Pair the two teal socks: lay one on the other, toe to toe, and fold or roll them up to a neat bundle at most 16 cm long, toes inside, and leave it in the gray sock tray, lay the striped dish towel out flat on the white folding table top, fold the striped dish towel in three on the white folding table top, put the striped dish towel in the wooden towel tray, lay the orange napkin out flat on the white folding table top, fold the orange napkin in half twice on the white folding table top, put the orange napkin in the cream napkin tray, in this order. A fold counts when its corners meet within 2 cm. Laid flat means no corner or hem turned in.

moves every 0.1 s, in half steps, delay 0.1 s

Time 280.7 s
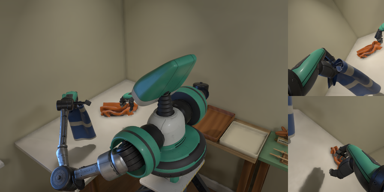C531 R471725584483598513423479560048t515516625i521578626m504578625r487578621l472580609e583691576 L406690542493587549513549414001t514466625i520450625m504451626r487453622l472410609e420704426

L521484526502468501500e502496534
L521484526500466500500
L519484526500466500500
L518488524500470500500
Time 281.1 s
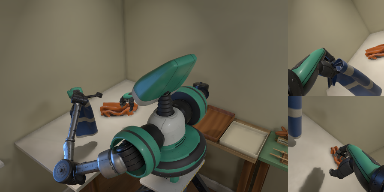C531 R471725584483598513423479560048t515516625i521578626m504578625r487578621l472580609e583691576 L410687548480587546536550421001t514466625i520450625m504451626r487453622l472410609e420704436

L516490520500474500500
L512492515500480500500
L508494513500484500500
hold
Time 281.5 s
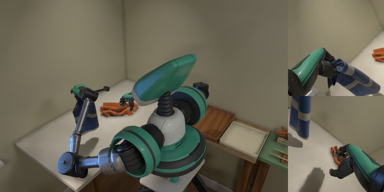C531 R471725584483598513423479560048t515516625i521578626m504578625r487578621l472580609e583691576 L413685551474587542547550427001t514466625i520450625m504451626r487453622l472410609e422703443

hold
L501500498
hold
hold
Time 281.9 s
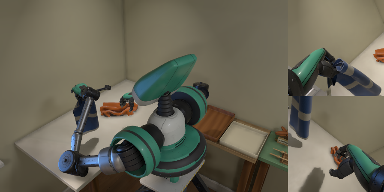C531 R471725584483598513423479560048t515516625i521578626m504578625r487578621l472580609e583691576 L413685552473587542549550428001t514466625i520450625m504451626r487453622l472410609e422703445

hold
hold
hold
hold
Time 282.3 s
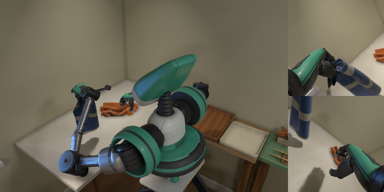C531 R471725584483598513423479560048t515516625i521578626m504578625r487578621l472580609e583691576 L413685552473587542549550428001t514466625i520450625m504451626r487453622l472410609e422703445

B500500499
B500499495
B500497488
B499495479
B499493471
